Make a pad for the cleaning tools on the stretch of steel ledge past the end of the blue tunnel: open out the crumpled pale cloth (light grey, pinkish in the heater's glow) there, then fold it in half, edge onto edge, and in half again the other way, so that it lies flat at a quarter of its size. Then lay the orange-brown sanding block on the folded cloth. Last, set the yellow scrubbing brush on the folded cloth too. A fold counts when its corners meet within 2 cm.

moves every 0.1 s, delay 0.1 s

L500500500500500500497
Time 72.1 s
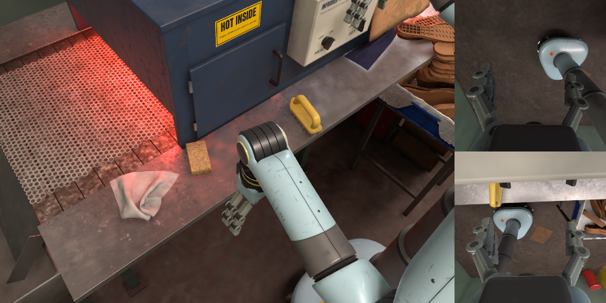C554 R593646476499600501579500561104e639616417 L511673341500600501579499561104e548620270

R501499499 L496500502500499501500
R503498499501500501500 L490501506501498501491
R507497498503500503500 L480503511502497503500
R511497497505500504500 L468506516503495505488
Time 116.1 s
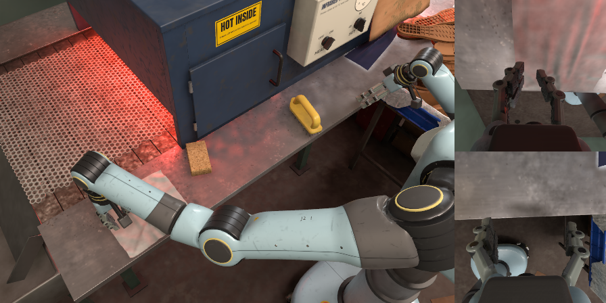C554 R618715469472588537579500561104e688704404 L425717357501600500580499561022e496664322

L491521494
L495517496
L497511498
L498506499500500501503
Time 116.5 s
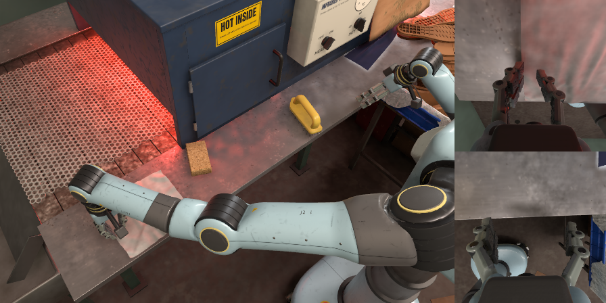C554 R618715469472588537579500561104e688704404 L421725355501600500580499561022e495659326

L499503500
L500501500
L500500500500499500496
hold
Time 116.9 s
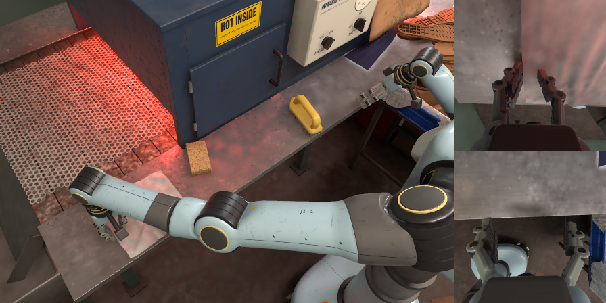C554 R618715469472588537579500561104e688704404 L421726355500600500580500561025e495658327

hold
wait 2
L500501499
L499503499
L498505499
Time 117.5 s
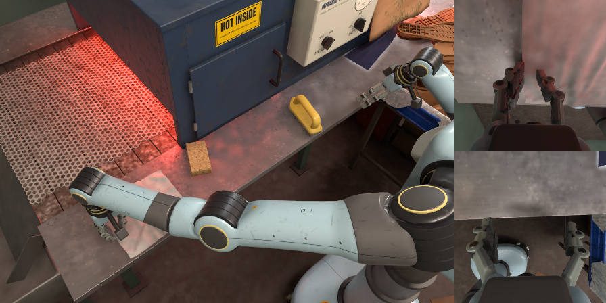C554 R618715469472588537579500561104e688704404 L421727355500600500579500561021e495658327

L498506499500500500503
L500504499500501500500
L501504500499501500490
L501503500499500500490
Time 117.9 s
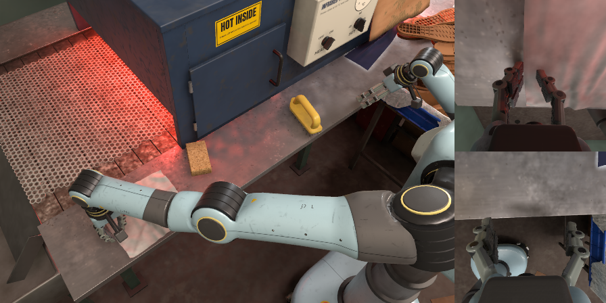C554 R618715469472588537579500561104e688704404 L420728355500600501579499561023e493654329

L502503501500500500490
L503503501500500500492
L503503501500500500493
L503503501
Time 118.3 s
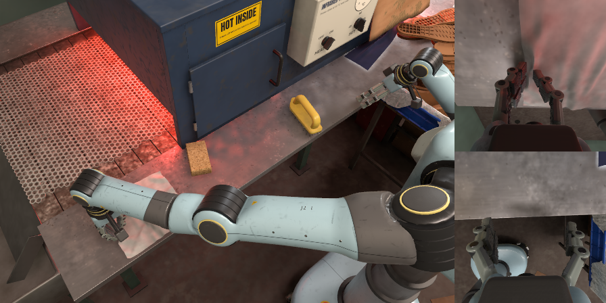C554 R618715469472588537579500561104e688704404 L420728355500600500579500561013e494656328

L504503502500500499492
L504503502500500499493
L503503501
L502503500500500500495
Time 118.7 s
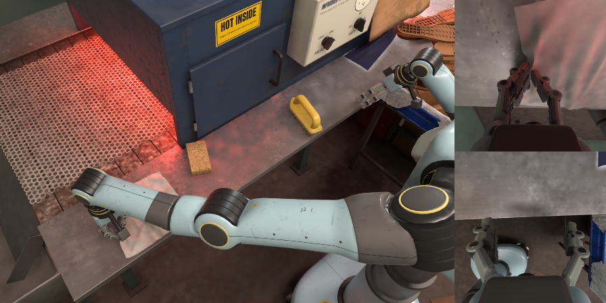C554 R618715469472588537579500561104e688704404 L421728356500600500579500561004e495658328

L502503500
hold
hold
hold
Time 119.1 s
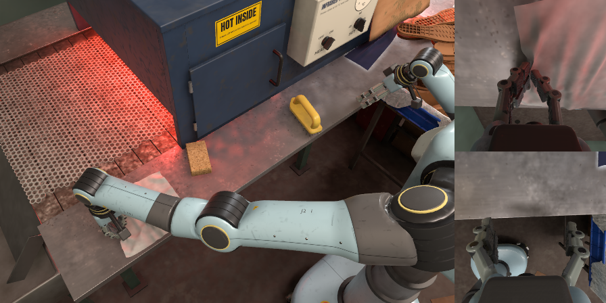C554 R618715469472588537579500561104e688704404 L422728356500600501579500561002e495659327

L502501500498500501500
L503498501496500504500
L504493504494500508500
L506488505492500511500
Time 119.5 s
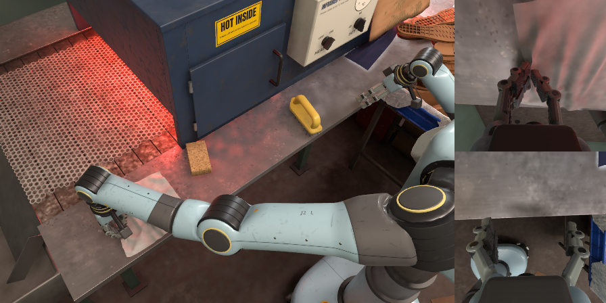C554 R618715469472588537579500561104e688704404 L422728356497600498579504561002e497663326

L509488506490500512500
L510490507489500513500
L510491508489500513500
L509491507490500512500
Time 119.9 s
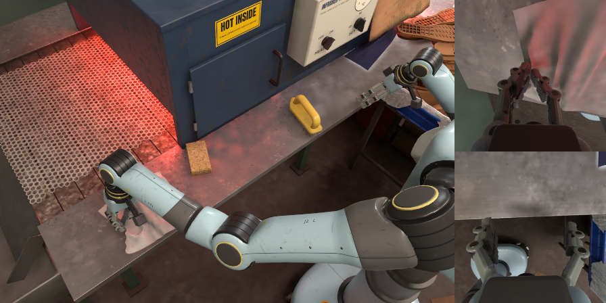C554 R618715469472588537579500561104e688704404 L425723359479597485577526559002e503674323

L507493505492500509500
L505496502495500506500
L502498501
L501499500499500501500
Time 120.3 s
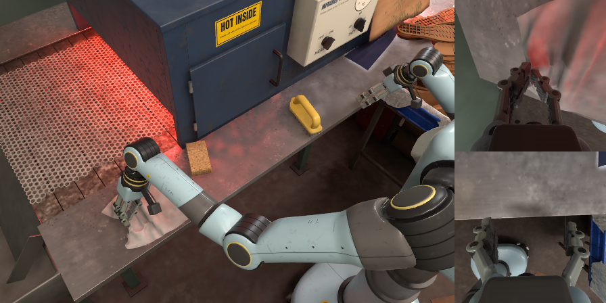C554 R618715469472588537579500561104e688704404 L428720361466590474572543555002e509680325

L500500500
hold
hold
hold
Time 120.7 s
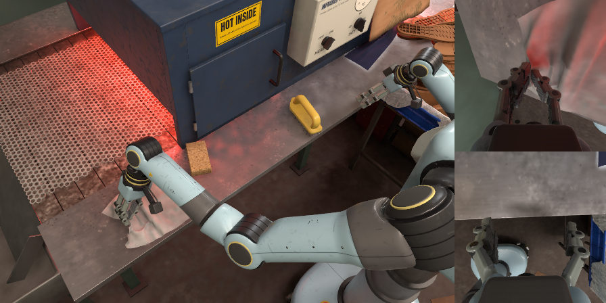C554 R618715469472588537579500561104e688704404 L428720361465590473571544555002e509680326

hold
hold
hold
hold
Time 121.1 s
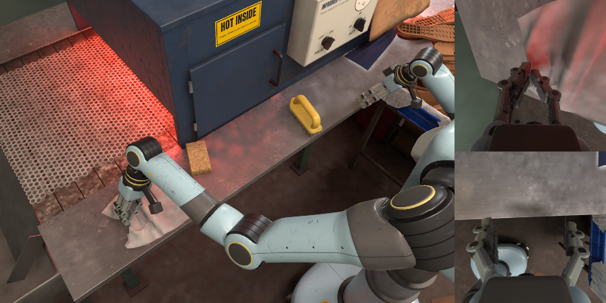C554 R618715469472588537579500561104e688704404 L428720361465590473571544555002e509680326

hold
hold
hold
hold
